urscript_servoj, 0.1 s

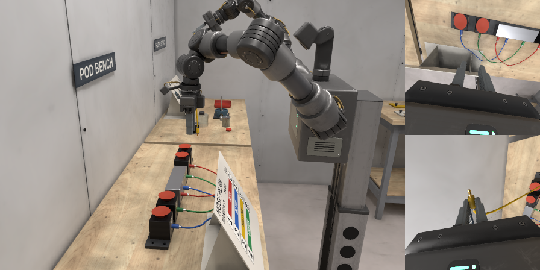R joints 155 49 -112 81 -71 15 28, 599 -420 646, 82 13 -56, -55 -8 -83, 13. L joints 141 31 -128 99 -77 40 -32, 507 295 376, 0 0 -100, -2 -100 0, 28. Torso joints 829. Base. Camera 323 1368 733, 13 -94 -33, -99 -13 0
servoj([2.7003, 0.8545, -1.9630, 1.4150, -1.2458, 0.2540, 0.4950]) # right
rq_move(224) # right
servoj([2.4596, 0.5353, -2.2271, 1.7339, -1.3364, 0.7054, -0.5629]) # left
rq_move(189) # left
set_torso([0.829])
set_base([0.000, 0.000, 0.0000])

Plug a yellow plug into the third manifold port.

servoj([2.6965, 0.8669, -1.9578, 1.3667, -1.2433, 0.3668, 0.3549]) # right
rq_move(254) # right
set_base([0.000, 0.000, -0.0001])
